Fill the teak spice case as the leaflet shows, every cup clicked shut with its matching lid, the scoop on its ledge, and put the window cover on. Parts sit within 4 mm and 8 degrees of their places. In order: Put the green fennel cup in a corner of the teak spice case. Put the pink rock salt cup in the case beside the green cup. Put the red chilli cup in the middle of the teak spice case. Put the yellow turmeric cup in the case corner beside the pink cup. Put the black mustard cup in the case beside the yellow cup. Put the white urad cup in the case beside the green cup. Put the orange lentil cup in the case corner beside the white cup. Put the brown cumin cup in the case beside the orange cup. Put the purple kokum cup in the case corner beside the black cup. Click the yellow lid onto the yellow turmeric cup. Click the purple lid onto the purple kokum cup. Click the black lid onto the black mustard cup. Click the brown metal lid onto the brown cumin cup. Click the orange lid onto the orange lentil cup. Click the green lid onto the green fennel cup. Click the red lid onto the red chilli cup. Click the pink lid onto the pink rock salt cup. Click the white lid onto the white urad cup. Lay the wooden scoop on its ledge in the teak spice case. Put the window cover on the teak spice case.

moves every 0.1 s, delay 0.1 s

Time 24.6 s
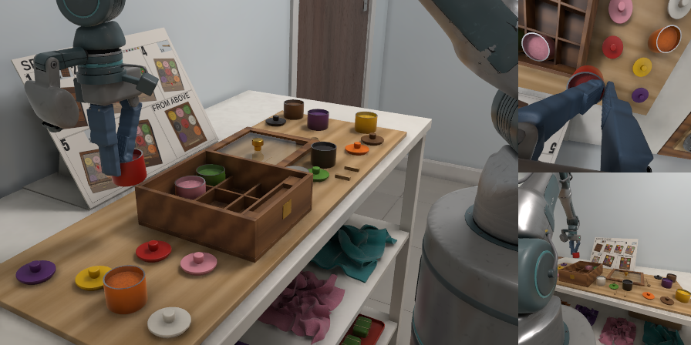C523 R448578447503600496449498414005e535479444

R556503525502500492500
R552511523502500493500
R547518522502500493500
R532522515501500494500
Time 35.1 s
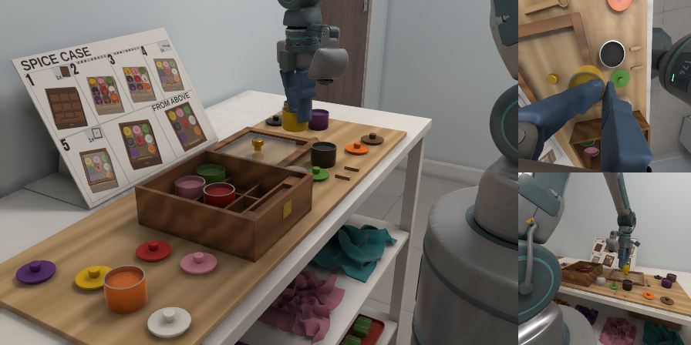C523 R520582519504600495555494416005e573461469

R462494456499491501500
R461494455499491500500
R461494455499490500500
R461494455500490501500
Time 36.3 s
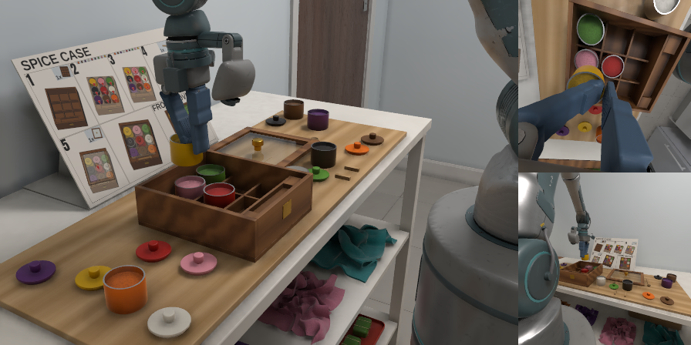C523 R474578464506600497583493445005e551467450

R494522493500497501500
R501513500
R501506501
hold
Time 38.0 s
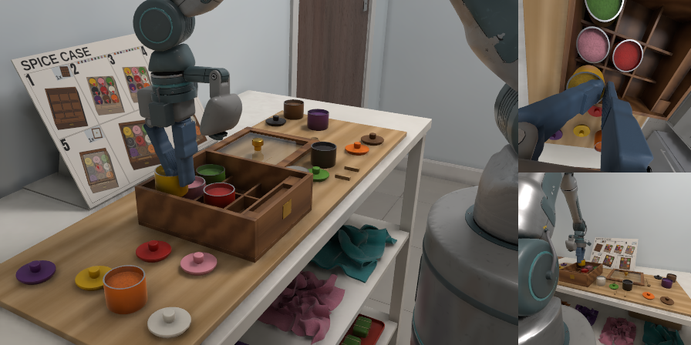C523 R470589460506600497587493450005e544471449

R492512499
R498517500
R502517500
R502515500
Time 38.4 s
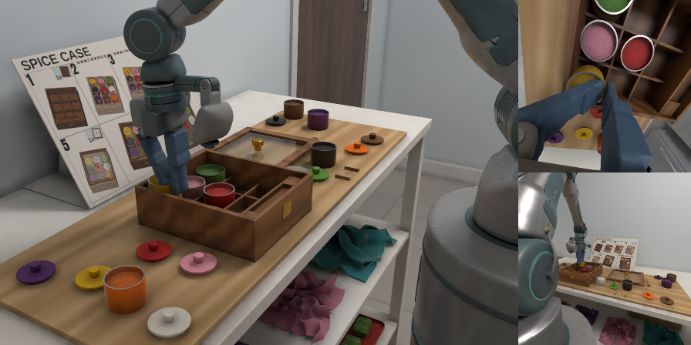C523 R467593459508600495586491451005e539475450

R502513500
R503510500500500500514
R502505501500500500507
hold
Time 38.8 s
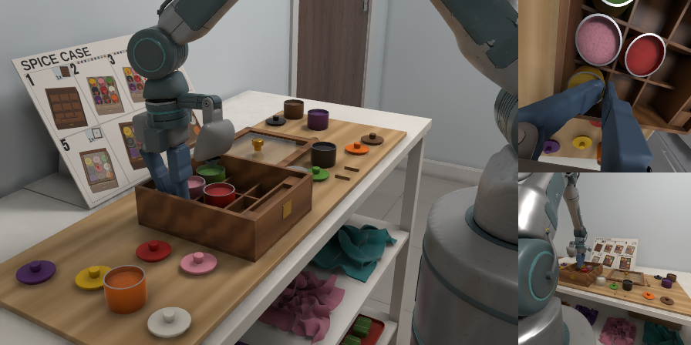C523 R467600459507600495586491451006e537477450

hold
R501502500
hold
hold
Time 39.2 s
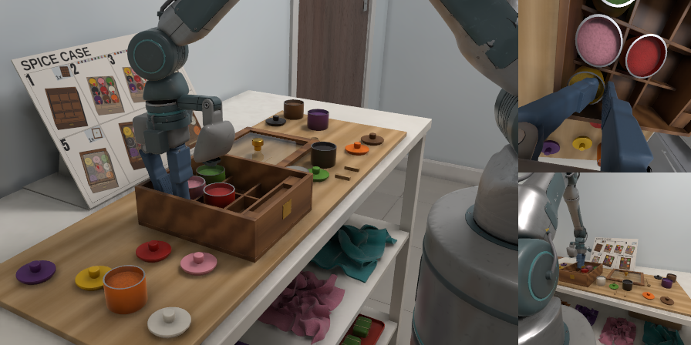C523 R467600460507600495586491451012e537477451

hold
R501488500
R503475501
R510461508
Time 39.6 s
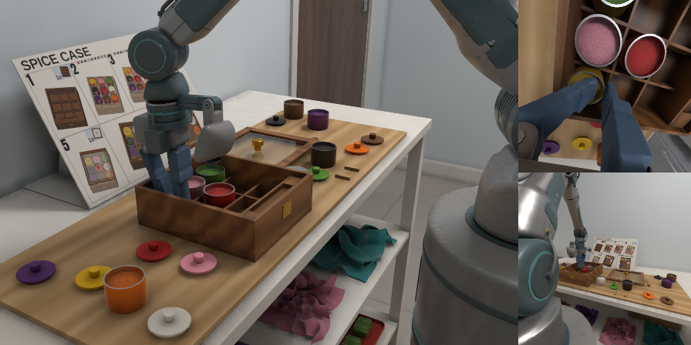C523 R467599459507600495586491451013e537477450

R521459516
R532468526
R540482532500500500500
R543493535
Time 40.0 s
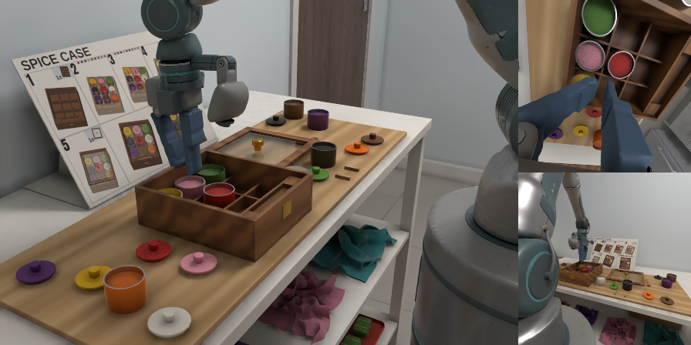C523 R474585465507600495587492451013e548469452

R543497536
R544498537
R545498537
R544498536501500500500
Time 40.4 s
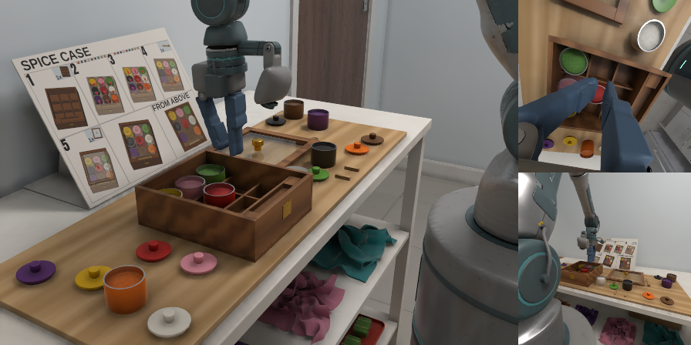C523 R491583480506600495587492451013e560463456

R543499537
R544499537
R544499537
R544499537
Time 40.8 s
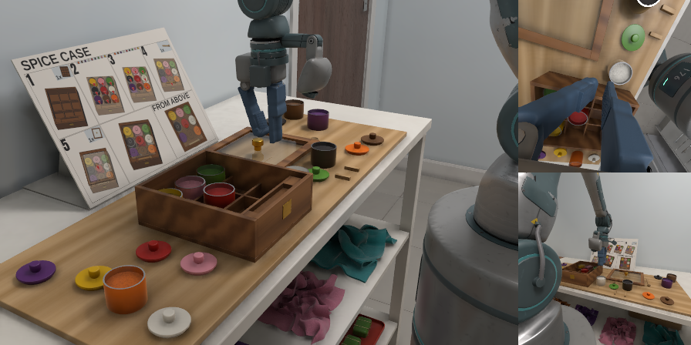C523 R507583494506600495587492451013e569460460

R544499537
R544499537
R544500535
R541509533
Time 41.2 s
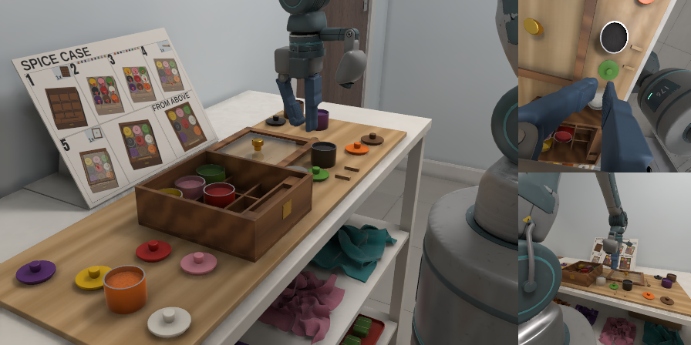C523 R527583511506600495587492451013e577458464

R535518530
R523521520
R511518509
R504512502502500500500
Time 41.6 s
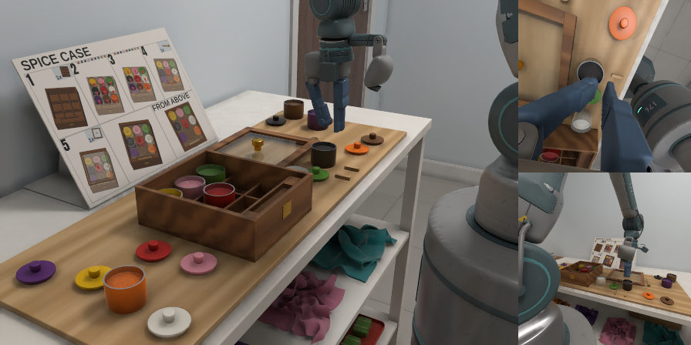C523 R541589523506600495587492451013e579460471

R501506500
R501502500
hold
hold
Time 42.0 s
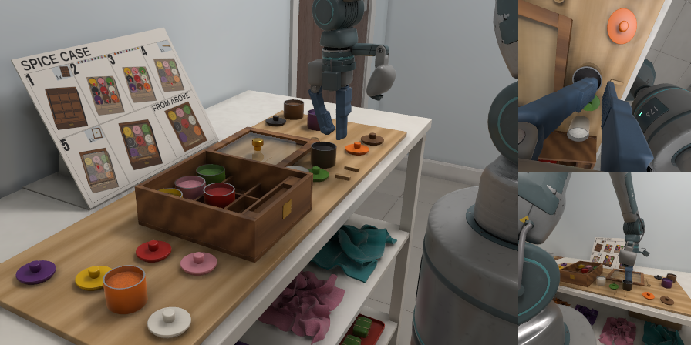C523 R541592524506600496587493451013e578460473

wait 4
R499499498
hold
hold
hold
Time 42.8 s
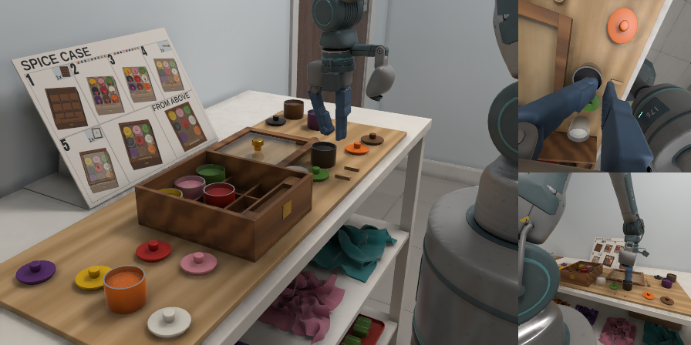C523 R541593524506600496587493450013e578461473

R500508498
R499518496
R499524497
R499523498
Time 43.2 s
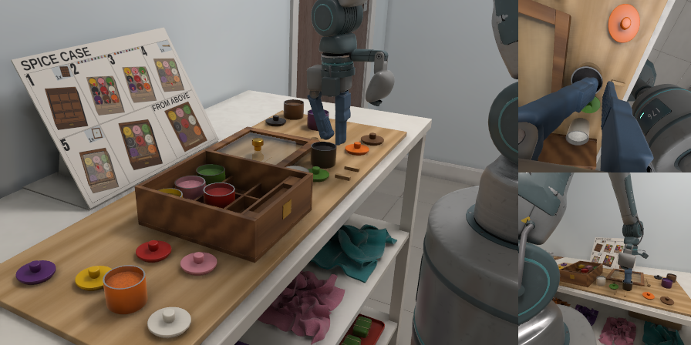C523 R541595523506600496587493450013e576462475

R500516499
R501507499
R502504499500500499488
hold
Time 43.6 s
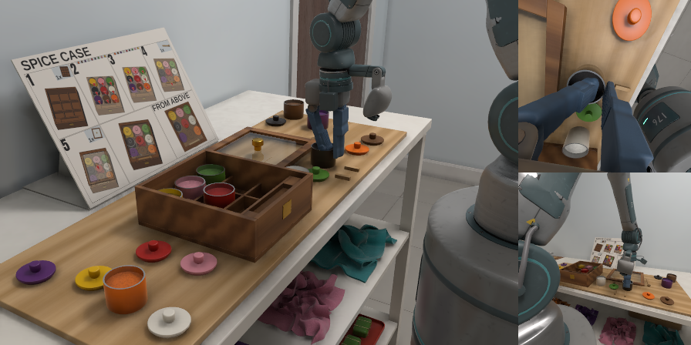C523 R540602523505600497587494450012e574464478

hold
hold
hold
hold
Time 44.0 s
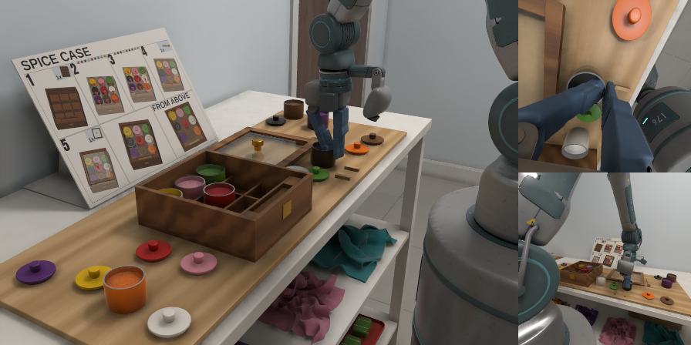C523 R541603523506600496587493451004e573464478

R501500499
R501490499
R501476499
R499459497500500501500
